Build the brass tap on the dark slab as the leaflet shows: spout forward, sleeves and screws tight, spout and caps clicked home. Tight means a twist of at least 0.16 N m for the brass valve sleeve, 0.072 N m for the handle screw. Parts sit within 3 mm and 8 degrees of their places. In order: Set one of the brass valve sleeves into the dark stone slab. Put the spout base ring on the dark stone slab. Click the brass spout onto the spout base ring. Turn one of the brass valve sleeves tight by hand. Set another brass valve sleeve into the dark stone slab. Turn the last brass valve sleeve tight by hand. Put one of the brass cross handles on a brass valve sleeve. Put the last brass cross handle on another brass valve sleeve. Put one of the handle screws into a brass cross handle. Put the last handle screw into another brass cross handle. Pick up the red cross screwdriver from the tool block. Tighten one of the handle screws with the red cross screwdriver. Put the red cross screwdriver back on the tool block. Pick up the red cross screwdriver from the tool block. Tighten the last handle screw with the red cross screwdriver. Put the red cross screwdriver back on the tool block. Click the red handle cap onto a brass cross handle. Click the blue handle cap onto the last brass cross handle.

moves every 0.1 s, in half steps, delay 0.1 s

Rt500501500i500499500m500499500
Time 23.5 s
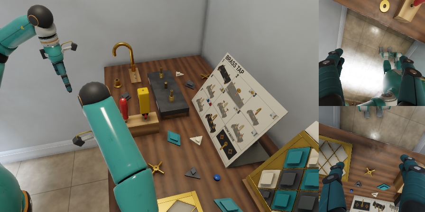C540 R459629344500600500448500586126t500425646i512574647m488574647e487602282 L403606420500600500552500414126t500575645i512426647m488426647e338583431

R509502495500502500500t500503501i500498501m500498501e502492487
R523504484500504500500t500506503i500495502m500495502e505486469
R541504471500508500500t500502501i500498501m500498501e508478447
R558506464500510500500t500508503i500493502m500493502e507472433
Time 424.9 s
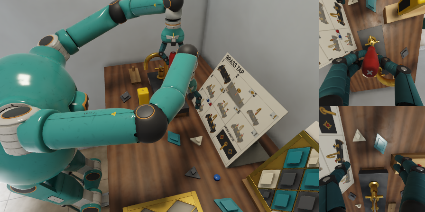C540 R520633403500600500402500478104t500439646i512560647m488560647e490585336 L511602444501600500402501521017t500517645i512481646m488485646e453564488

L501510502501532502500
L500510500501512502500
hold
hold
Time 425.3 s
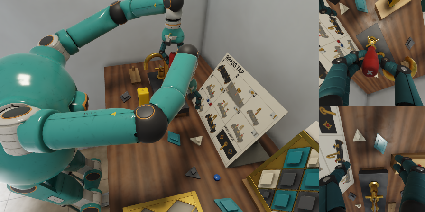C540 R520633403500600500402500478104t500439646i512560647m488560647e490585336 L511602444500600500406500535017t500517645i512481646m488485646e454565488

L501506502
L499504503
L499500503500500500500
L498496501
L500494500
L501492502500496500500
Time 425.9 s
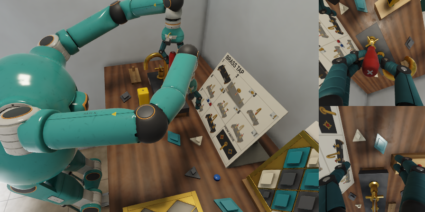C540 R520633403500600500402500478104t500439646i512560647m488560647e490585336 L510602444500600500406500535017t500517645i512481647m488485646e454564488

L501496502500478500500e497490499
L500500500500456500500
L500502500500428500500
L499498498500406500500
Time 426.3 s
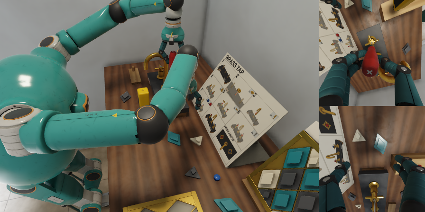C540 R520633403500600500402500478104t500439646i512560647m488560647e490585335 L511601444500600500400500503017t500517645i512481647m488485646e453563488

L499500498500398500500
L501500497500398500500
L502500499500396500500e494484497
L500500500500396500500
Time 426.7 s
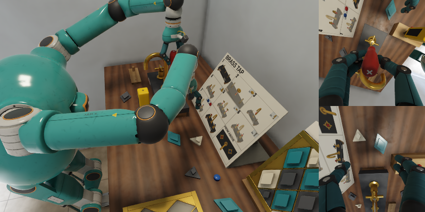C540 R520633403500600500402500478104t500439646i512560647m488560647e490585336 L511601444500600500427500432017t500517645i512481647m488485646e452561487

L500496500500396500500
L500504500498396501500
L500498500499396498500
L500498500500396500500
